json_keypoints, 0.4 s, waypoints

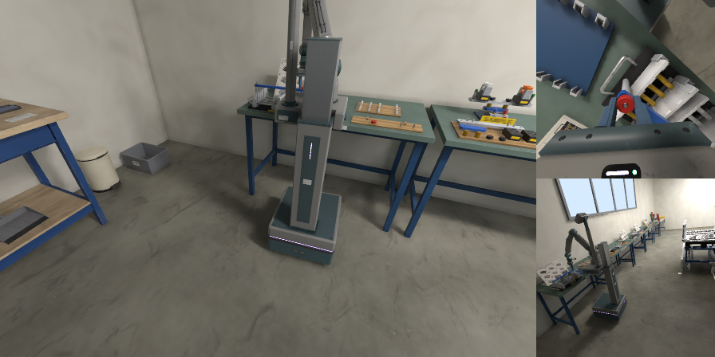R 378 172 159, 0 0 -100, -60 80 0, 29. Base. Camera -1295 -133 569, 78 26 -57, 31 -95 0
{"arm": {"points": [377.2, 171.7, 278.5, 392.5, 152.4, 158.6, 362.9, 191.5, 158.5]}, "base": [0.0, 0.0, 0.000]}

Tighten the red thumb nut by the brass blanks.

{"arm": {"points": [377.2, 172.1, 278.5, 403.0, 154.1, 158.5, 351.5, 190.3, 158.5]}, "base": [0.4, 0.0, -0.001]}
